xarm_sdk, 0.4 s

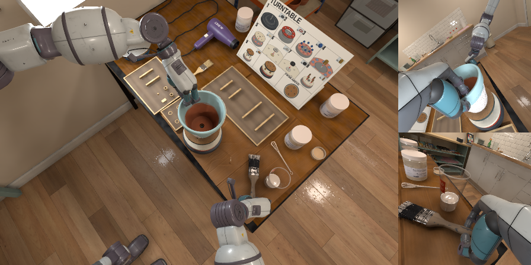R 695 -145 761, 19 15 -97, 62 -79 0, 4, tips 25 40 132, 27 74 135, 9 55 79. L 735 275 996, 0 -14 -99, -2 99 -14, 0, tips 22 -48 152, 34 -67 154, 10 -67 153. Base. Camera 513 -40 1695, 22 26 -94, 73 -68 -1
right.set_servo_cartesian([694.7, -144.8, 761.1, -179.9, -13.9, 38.0])
right.set_gripper_position(29)
right.move_thumb(24.5, 40.2, 132.5)
right.move_index(26.8, 73.8, 134.7)
right.move_middle(8.5, 55.4, 79.1)
left.set_servo_cartesian([734.9, 275.3, 995.7, -172.0, -0.2, -178.9])
left.set_gripper_position(0)
left.move_thumb(22.3, -47.8, 152.0)
left.move_index(33.9, -67.3, 154.1)
left.move_middle(9.9, -67.2, 153.5)
base.move(0.0, 0.0, 0.0)

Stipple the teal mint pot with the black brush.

right.set_servo_cartesian([685.0, -153.6, 762.3, -179.9, -13.9, 38.7])
right.set_gripper_position(0)
right.move_thumb(24.6, 46.1, 130.1)
right.move_index(27.8, 67.3, 131.8)
right.move_middle(8.5, 55.3, 79.4)
left.set_servo_cartesian([734.8, 275.7, 994.9, -172.1, -0.1, -179.0])
left.move_thumb(23.3, -71.2, 142.7)
left.move_index(31.0, -55.7, 149.6)
left.move_middle(7.9, -55.1, 147.2)
base.move(0.0, -0.1, 0.0)
